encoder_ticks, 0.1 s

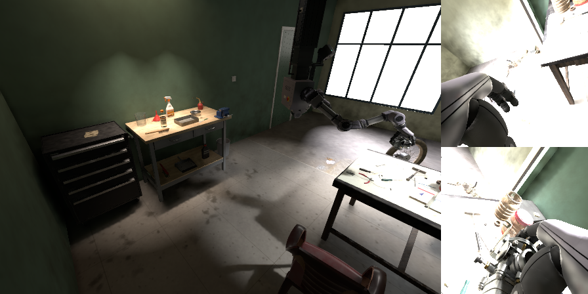R joints 42 36 70 26 -79 4, 618 -579 365, 0 0 -100, 96 -29 0, 96, tips 15 -16 121, 27 116 119, 5 114 122, -16 109 121, -40 102 103. L joints 18 10 124 20 -104 -5, 500 274 347, 0 0 -100, -96 29 0, 70, tips 14 -4 124, 24 -89 125, 5 -89 125, -11 -40 66, -27 -38 59. Torso joints 563. Base. Camera -835 -1817 1037, 6 88 -47, 100 -7 0
2529,2457,2847,2345,1152,2093,96,15,-16,121,27,116,119,5,114,122,-16,109,121,-40,102,103,2258,2161,3454,2279,860,1987,70,14,-4,124,24,-89,125,5,-89,125,-11,-40,66,-27,-38,59,563,0,0,2048

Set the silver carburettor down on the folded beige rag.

2531,2459,2848,2346,1150,2093,96,15,9,125,31,95,126,5,103,124,-21,102,123,-39,102,103,2257,2159,3454,2277,860,1986,70,15,-4,124,25,-90,125,5,-89,125,-12,-40,66,-27,-38,58,563,-6,-1,2041
